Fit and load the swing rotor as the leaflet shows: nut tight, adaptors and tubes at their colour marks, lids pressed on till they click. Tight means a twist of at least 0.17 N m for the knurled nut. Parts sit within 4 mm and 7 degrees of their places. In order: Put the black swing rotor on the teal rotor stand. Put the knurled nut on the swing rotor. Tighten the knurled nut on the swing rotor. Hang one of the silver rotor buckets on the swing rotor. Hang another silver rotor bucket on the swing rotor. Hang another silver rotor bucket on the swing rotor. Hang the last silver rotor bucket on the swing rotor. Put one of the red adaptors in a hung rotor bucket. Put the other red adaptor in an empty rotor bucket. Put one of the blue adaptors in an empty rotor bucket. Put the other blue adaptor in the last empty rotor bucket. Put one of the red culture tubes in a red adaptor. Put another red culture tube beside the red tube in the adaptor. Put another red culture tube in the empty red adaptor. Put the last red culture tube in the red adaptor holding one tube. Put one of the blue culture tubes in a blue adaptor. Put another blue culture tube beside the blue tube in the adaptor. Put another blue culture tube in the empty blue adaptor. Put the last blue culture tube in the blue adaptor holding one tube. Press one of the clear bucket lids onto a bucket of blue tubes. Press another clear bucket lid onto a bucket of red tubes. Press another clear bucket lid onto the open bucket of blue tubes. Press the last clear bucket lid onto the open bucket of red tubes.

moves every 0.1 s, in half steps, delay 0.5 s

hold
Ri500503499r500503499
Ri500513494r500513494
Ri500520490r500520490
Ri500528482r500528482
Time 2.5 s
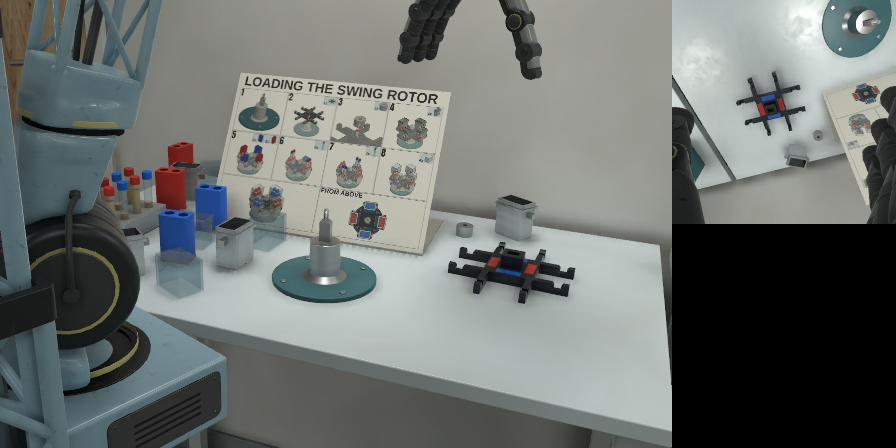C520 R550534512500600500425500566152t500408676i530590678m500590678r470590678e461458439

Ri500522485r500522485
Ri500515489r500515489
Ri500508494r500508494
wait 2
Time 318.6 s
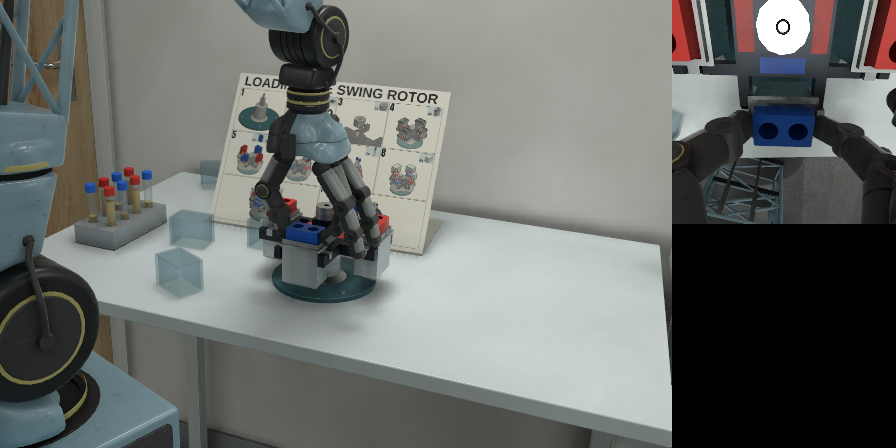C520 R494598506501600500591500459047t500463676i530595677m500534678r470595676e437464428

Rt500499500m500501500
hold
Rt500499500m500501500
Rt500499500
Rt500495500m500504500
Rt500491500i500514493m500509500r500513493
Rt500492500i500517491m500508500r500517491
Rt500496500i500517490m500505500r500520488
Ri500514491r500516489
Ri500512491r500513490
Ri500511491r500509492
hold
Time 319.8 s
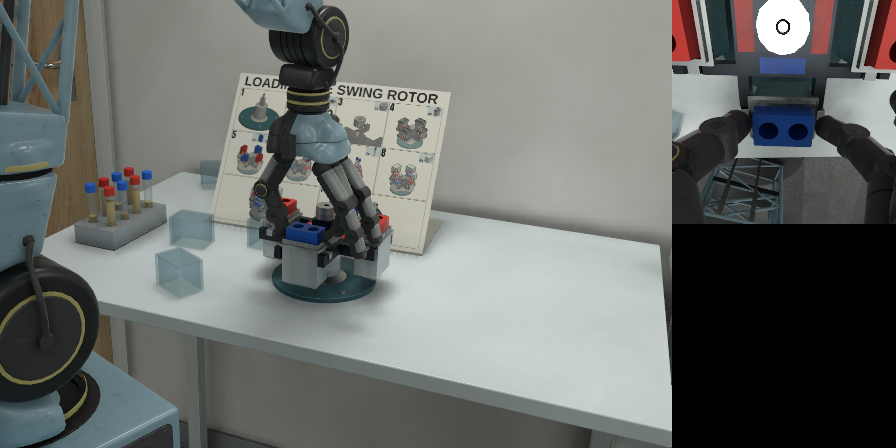C520 R494598506500600500591500459062t500456676i530605672m500541678r470604672e437464428

Ri500504496r500503497
hold
hold
hold
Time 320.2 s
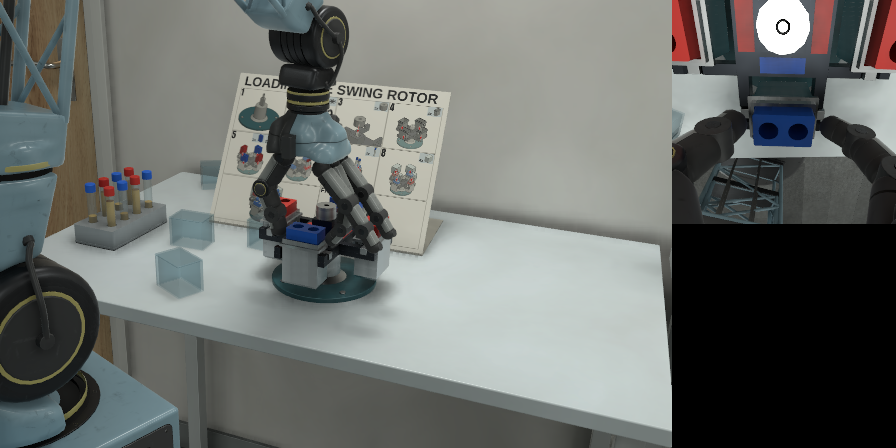C520 R494598506500600500591500459064t500455676i530620661m500543678r470622660e437464428

R501498499
R501494499
R500488500
R500488500
R500488500
R500488500
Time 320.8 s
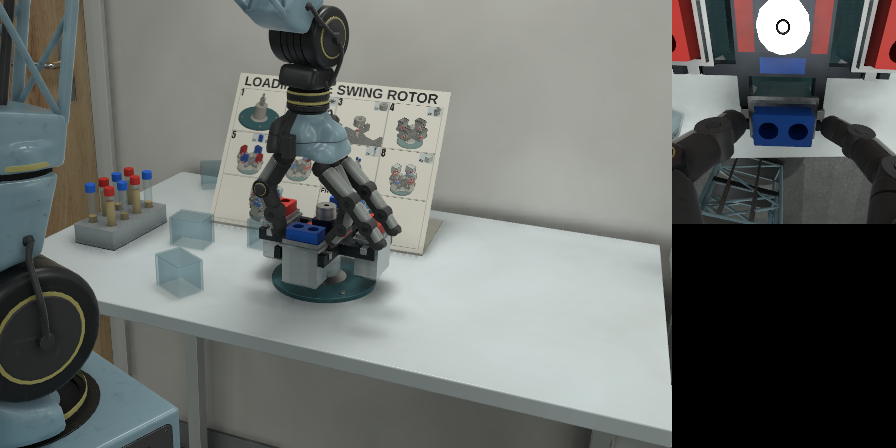C520 R494598506500600500591500459064t500455676i530624657m500543678r470625657e437464428

R500488500
R500488500
R500488500
R500488500
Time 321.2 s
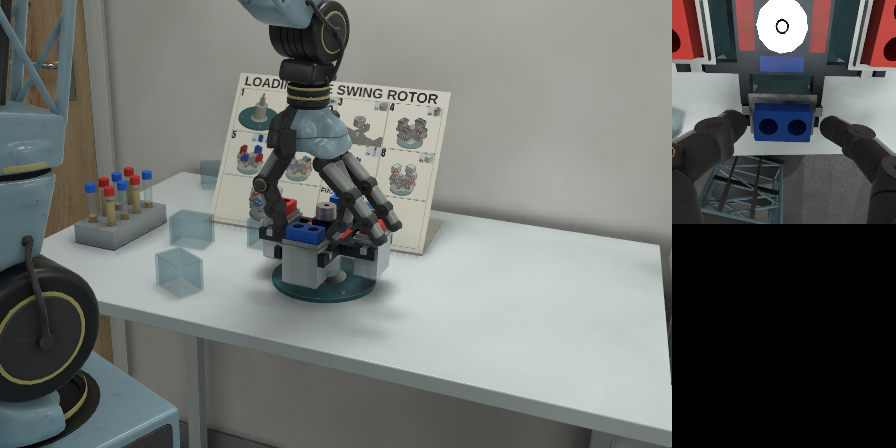C520 R494596506501600500591500459064t500455676i530624657m500543678r470625657e436464427

R500488500
R500488500
R501490499
R500490500
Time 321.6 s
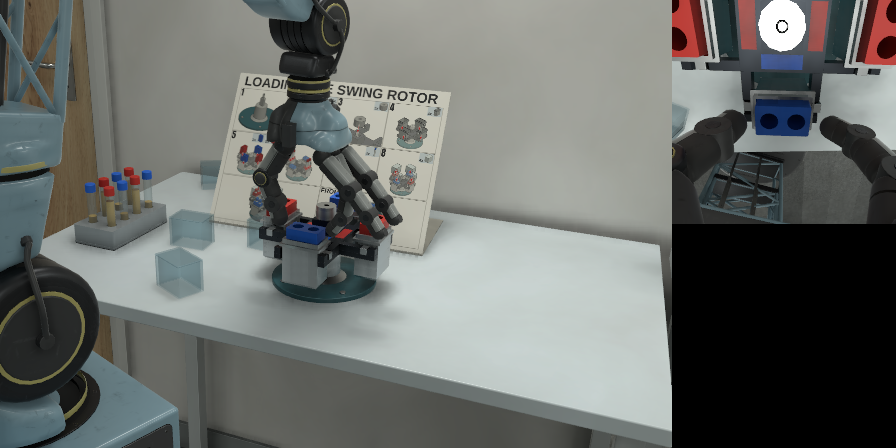C520 R494593506500600500591500459064t500455676i530624657m500543678r470625657e435464426

R500490500
R499488501
R500488500
R499490499
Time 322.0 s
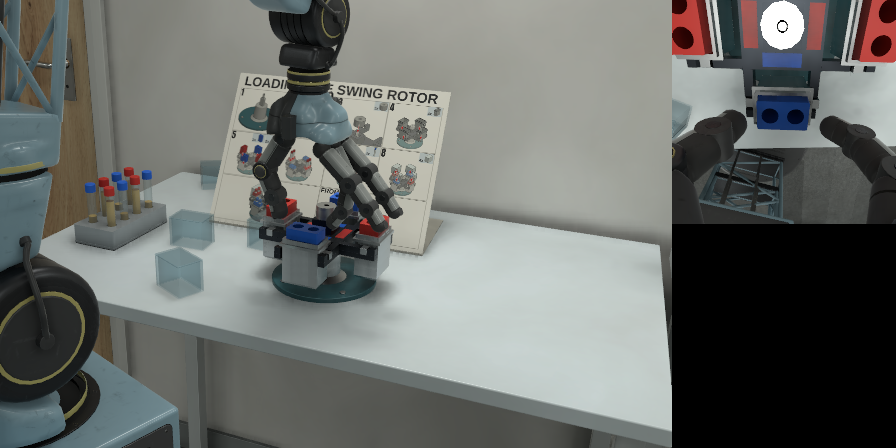C520 R494591506501600500591500459064t500455676i530624657m500543678r470625657e434463425

R500490497
hold
hold
hold
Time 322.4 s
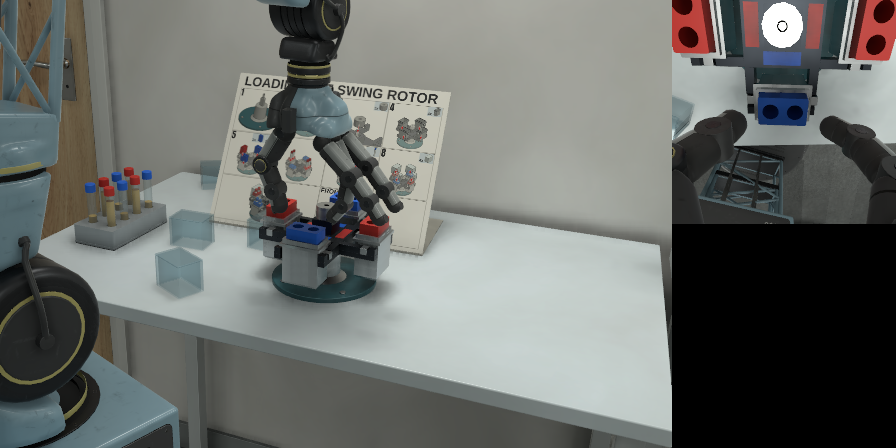C520 R494588506501600500591500459064t500455676i530624657m500543678r470625657e433463424

R493496504t500503500m500498500
R485492508t500506500m500494500
R477486513t500509500m500491500
R468482515500498500500t500511500m500489500
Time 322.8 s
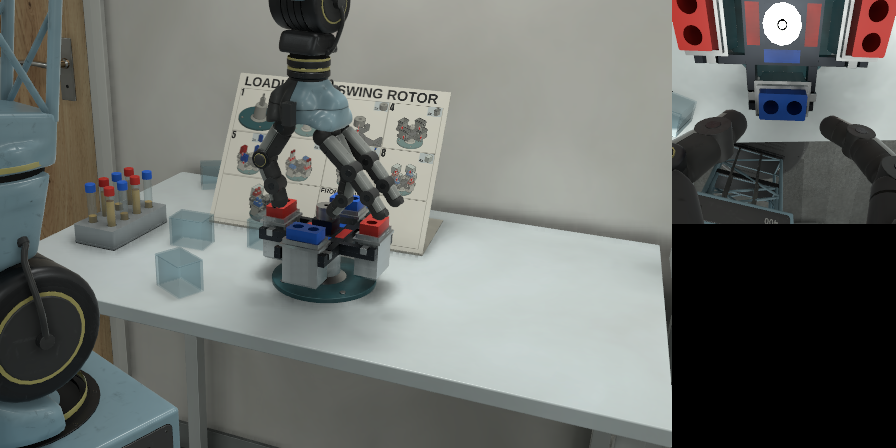C520 R494587505500600500591500459064t500455676i530624657m500543678r470625657e432463423

R453482523500494500500t500512500m500488500
R442484531499490499500t500512500m500489500
R433490539499484499500t500502500m500497500r500499501
R423496543500478500500t500505499i500496504m500493498r500497503
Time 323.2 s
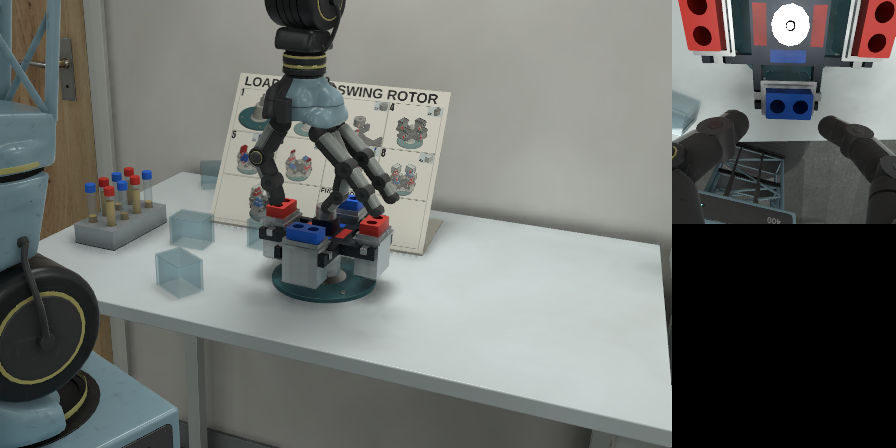C520 R491585507501600500591500459056t500459676i530624657m500538678r470625657e431463423

R418502544500474500500t500502500i500501500m500499500r500500501
R417504545500474500500t500501500m500500501
R418504547500474500500t500503500i500499500m500497500r500499501
R417504548500472500500t500501500i500501499m500500501r500501499
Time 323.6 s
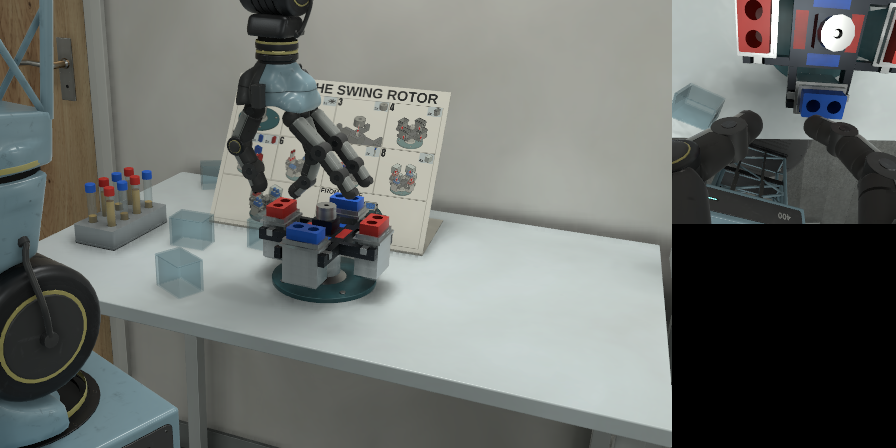C520 R479582513502600500594498466032t500471676i530624657m500526678r470625657e429463421

R418504547500472500500i500502498m500499500
R418504547500472500500t500503499i500503498m500495498r500499501
R417504545501472499500t500499500i500503497m500499500r500501500
R417506545501472499500t500502500i500502498m500496499r500499501
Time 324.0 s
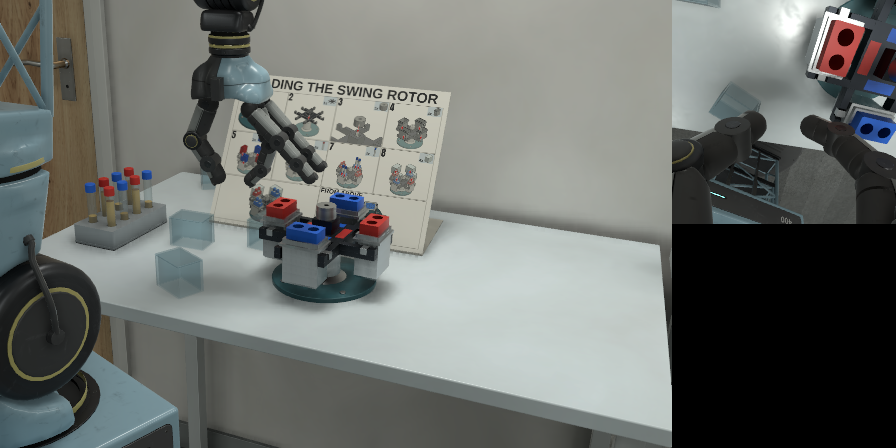C520 R461583523503600500599497484030t500472676i530623659m500525678r470624657e428463424

R417504545500474500500t500504499i500497502m500494498r500496503
R420506545500474500500t500507498i500493506m500490497r500491507
R423506546501474501500t500499500i500502499m500502501r500503497
R426506540501476501500t500498501m500507502r500505496
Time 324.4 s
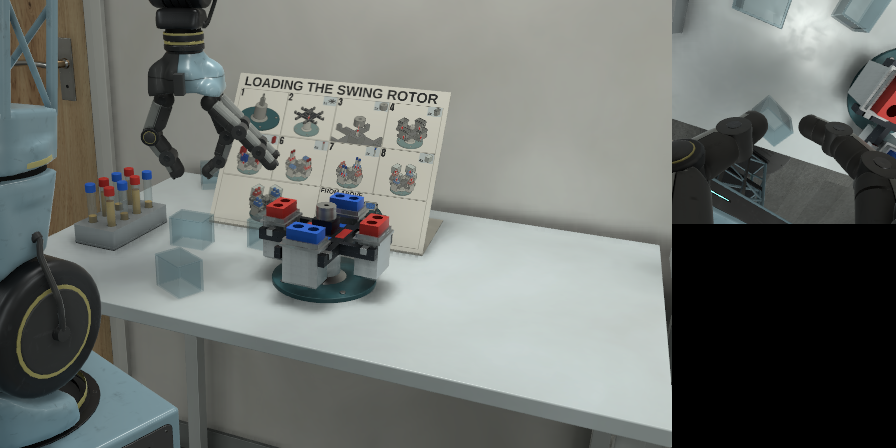C520 R443584533504600500600496506024t500474675i530623659m500521677r470624658e429464430

R433512536503482500500m500508503r500507494
R440518532501486499500r500505496
R452522527r500505496
R461526522501496501500
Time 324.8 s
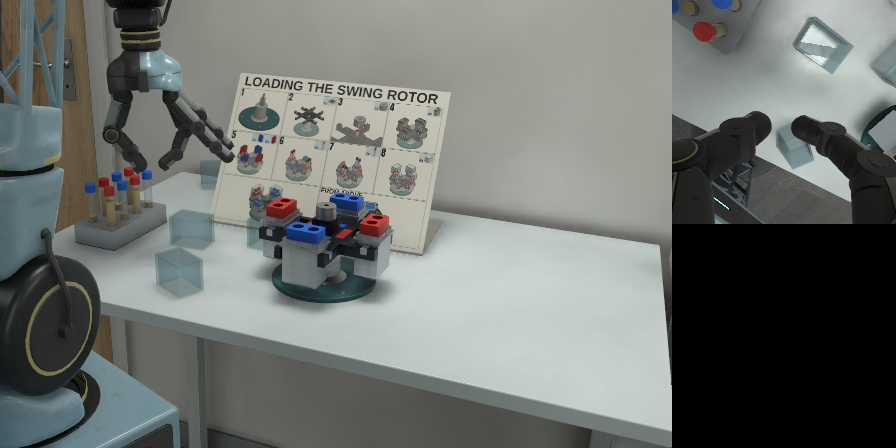C520 R426585543505600501597495526014t500478674i530620661m500515675r470614666e429465439

R471526515
R477522510e507508523
R484514506r500502498
R491508505
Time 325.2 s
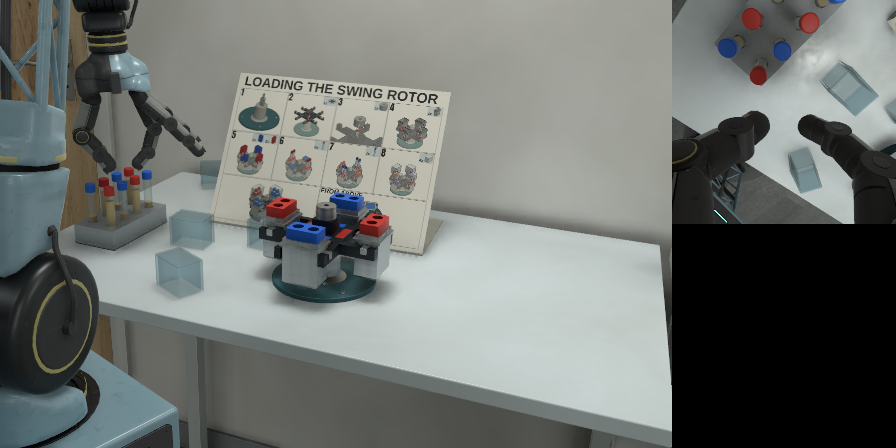C520 R413588550506600501593494536025t500475675i530624657m500523678r470623659e429468448

R494504503
hold
hold
hold
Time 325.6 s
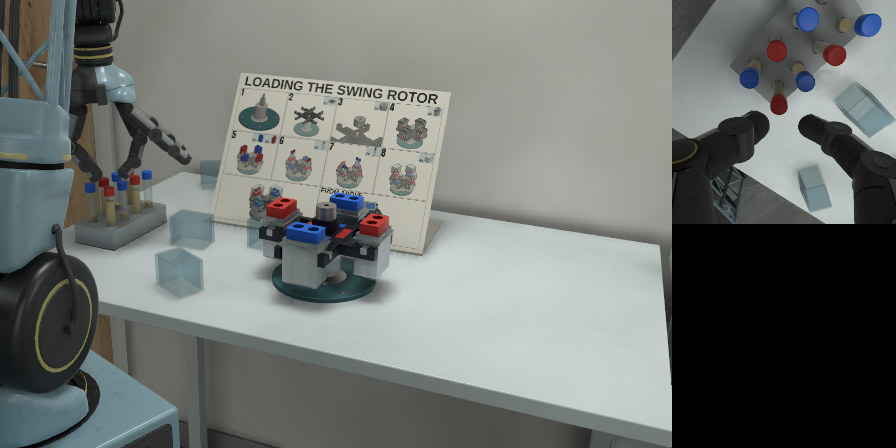C520 R408593553505600502593495536025t500475675i530624657m500523678r470623659e430469453

hold
R501502499
R500506500
R500510500
R500512500
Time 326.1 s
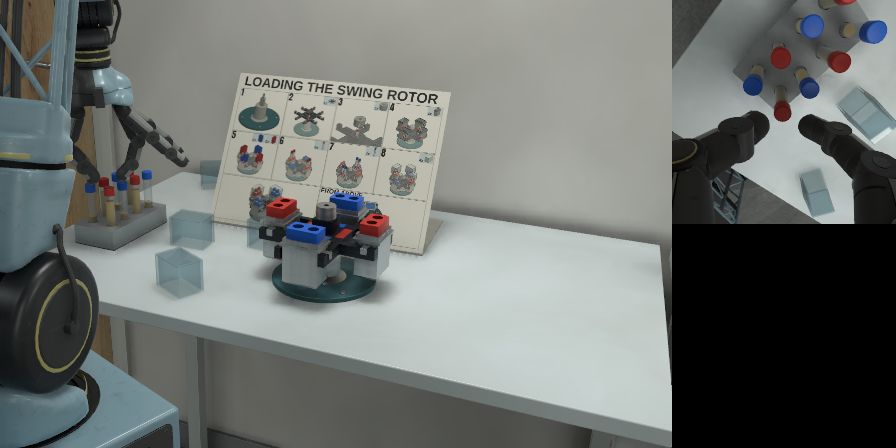C520 R407594554505600502593495536025t500475675i530624657m500523678r470623659e430470454

R501512499
R500510500
R500510500
R500512500
R501512499
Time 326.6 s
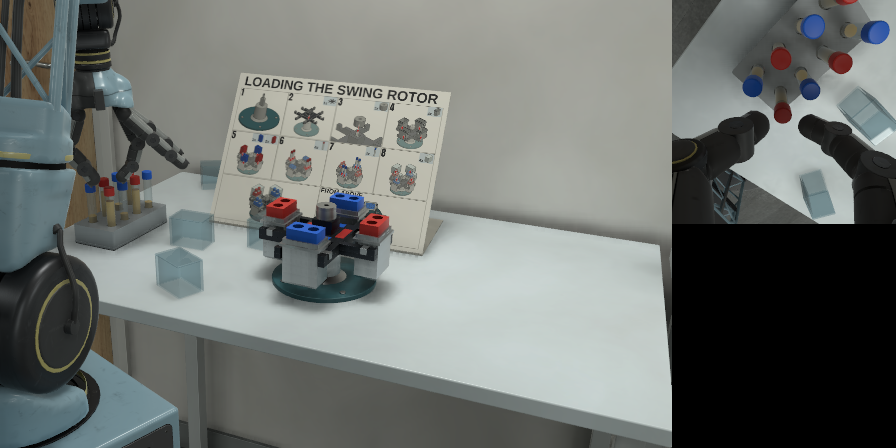C520 R407595554505600502593495536025t500475675i530624657m500523678r470623659e430470455

R500510500
R500508500
R500506500
R501504499
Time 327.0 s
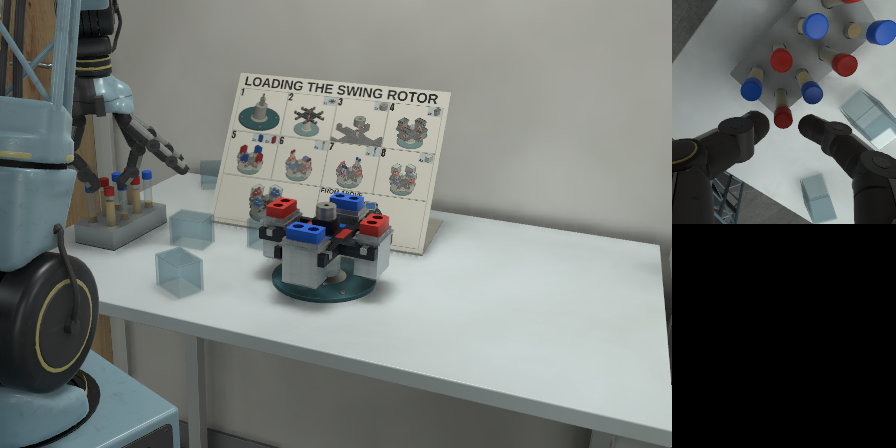C520 R407598554505600502593495537025t500475675i530624657m500523678r470623659e430470456

hold
R500502500
hold
hold
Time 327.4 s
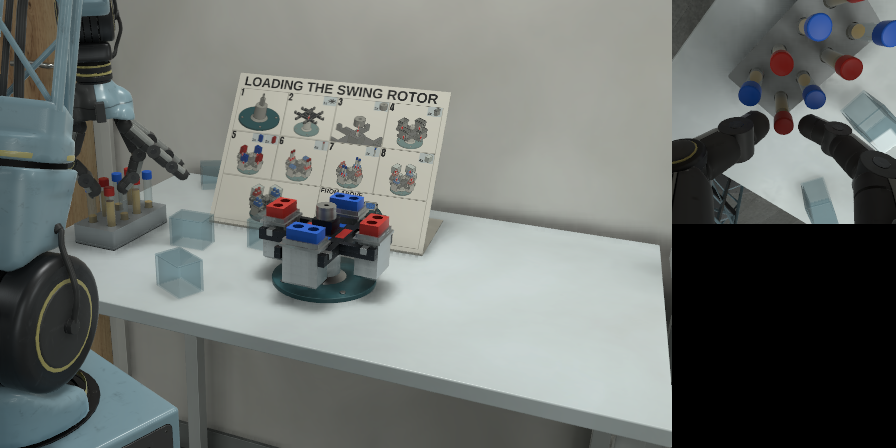C520 R407600554505600502593495537025t500475675i530624657m500523678r470623659e430471457

Rm500499500r500502498
Rt500504501m500495500
hold
Rt500504500m500495500
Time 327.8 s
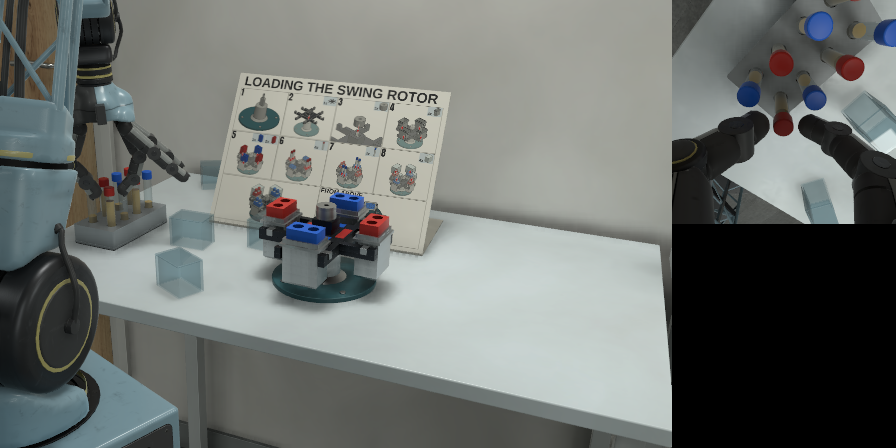C520 R407600554505600502593495536025t500475675i530624657m500523678r470623659e430471457

Rt500506500m500495500
Rt500503499m500496499
Rt500506498i500495504m500492497r500499500
Rt500506497i500493506m500489495r500495504
Ri500493506r500492506
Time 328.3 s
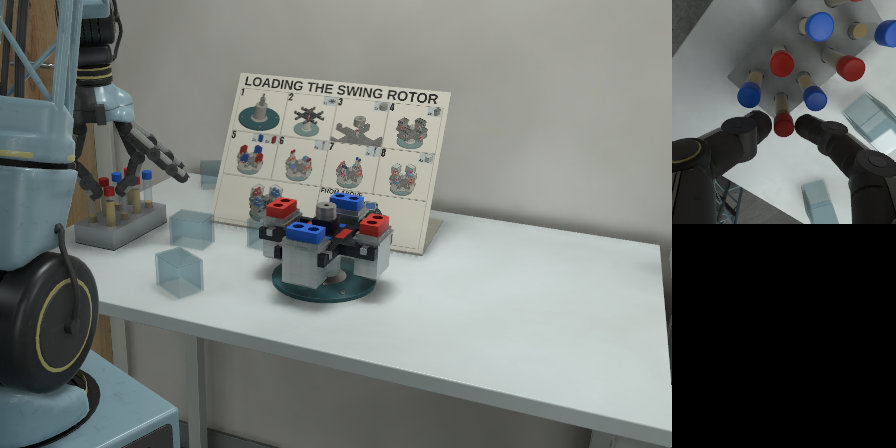C520 R407600554505600502593495536017t500478676i530624657m500518678r470622660e430471457

Rt500507498i500492506m500489496r500493505
Ri500492506r500496503
Ri500492506r500499501
Ri500492505
Ri500492505
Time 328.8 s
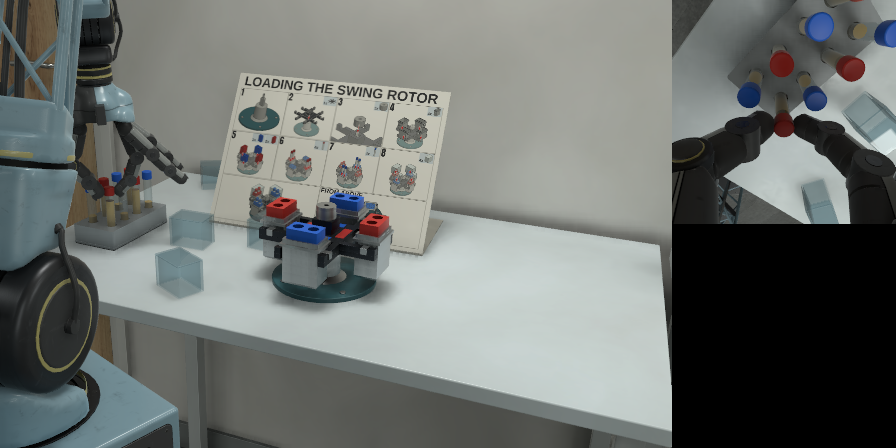C520 R407600554505600502593495536013t500480676i530620661m500517678r470616664e430471457

Ri500492505
Ri500492505r500499500
R500496500
R500490500
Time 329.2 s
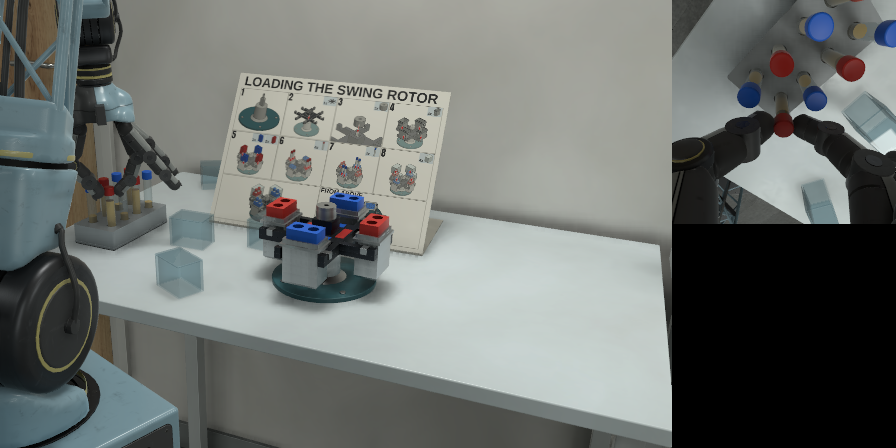C520 R407600554505600502593495536013t500480676i530611668m500517678r470608670e430471457

R501480499i500499500r500495503
R501474499r500493504
R500464500
R500456500i500497501
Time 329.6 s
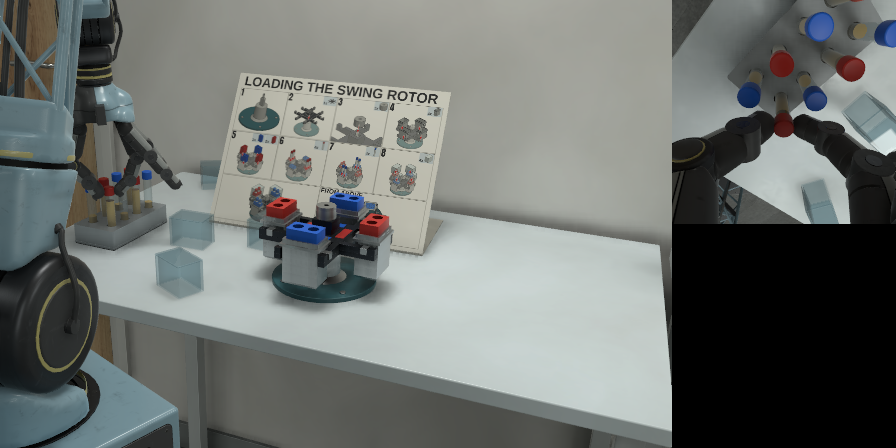C520 R407600554505600502593495536013t500480676i530602674m500517678r470607671e430471457

R501448499
R503440497i500496501r500498501
R513436494
R529438487500504500500
